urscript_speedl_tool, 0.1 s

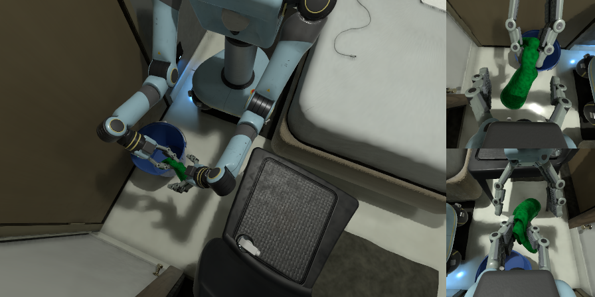R -177 734 199, 66 70 -27, -38 0 -93, 13. L -150 754 172, -65 71 28, 39 0 92, 104. Camera 1263, 1 94 33, 100 -1 0

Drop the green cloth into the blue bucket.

speedl(in_tool([0.000, 0.000, 0.000, 0.00, 0.00, 0.00]), a=5) # right
rq_move(237) # right
speedl(in_tool([-0.004, -0.022, -0.121, 0.07, 0.00, -0.08]), a=5) # left
rq_move(1) # left
